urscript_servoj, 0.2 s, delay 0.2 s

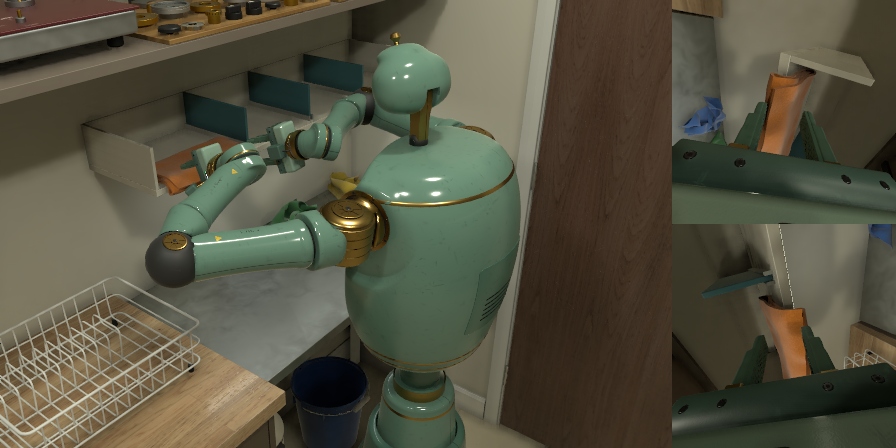R joints 101 8 -85 120 81 -138 58, 462 36 1306, 95 7 -32, -31 -2 -95, 42. L joints 102 68 -80 142 70 -89 10, 470 234 1308, 91 -10 -41, 40 -4 91, 42. Torso joints 435. Base. Camera -610 1098 1919, 54 -69 -48, -79 -61 -1
servoj([1.7680, 0.1360, -1.4903, 2.0997, 1.4165, -2.4055, 1.0072]) # right
rq_move(157) # right
servoj([1.7827, 1.1902, -1.4039, 2.4747, 1.2213, -1.5498, 0.1693]) # left
rq_move(158) # left
set_torso([0.435])
set_base([0.000, 0.000, 0.0000])

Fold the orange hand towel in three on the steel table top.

servoj([1.7157, 0.1247, -1.6550, 2.1451, 1.1596, -2.4664, 1.1191]) # right
rq_move(136) # right
servoj([1.7112, 1.2035, -1.4268, 2.4841, 1.0855, -1.4985, 0.1793]) # left
rq_move(140) # left
set_base([0.000, 0.000, 0.0001])
